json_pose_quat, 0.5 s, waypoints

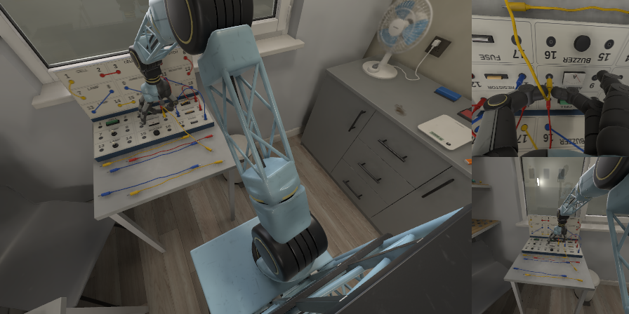R 808 146 83, 14 5 -99, 5 100 5, 4, tips 0 -16 159, 30 94 176, 0 11 160, -30 95 176. Base. Camera 6 170 692, 53 -27 -80, -46 -89 0
{"arm": {"position": [0.808, 0.146, 0.083], "rotation": [0.069, 0.026, 0.997, 0.025], "gripper": 0.004, "thumb": [0.000, -0.016, 0.159], "index": [0.030, 0.094, 0.176], "middle": [0.000, 0.011, 0.160], "ring": [-0.030, 0.095, 0.176]}, "base": [0.000, 0.000, 0.000]}

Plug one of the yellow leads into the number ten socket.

{"arm": {"position": [0.811, 0.147, 0.076], "rotation": [0.102, 0.025, 0.994, 0.014], "gripper": 0.000, "thumb": [0.000, -0.009, 0.154], "middle": [0.000, -0.001, 0.153]}}
